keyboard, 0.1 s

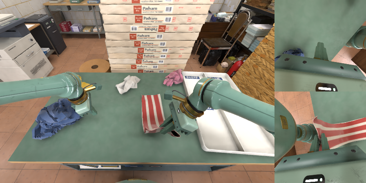R 100 410 179, -50 86 -12, 1 15 99, 10. L -210 475 290, 16 98 6, 33 0 -94, 0. Base. Head 0 48. Camera 1457, 0 74 67, 100 0 0

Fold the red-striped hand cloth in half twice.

R> r1 w1 x4
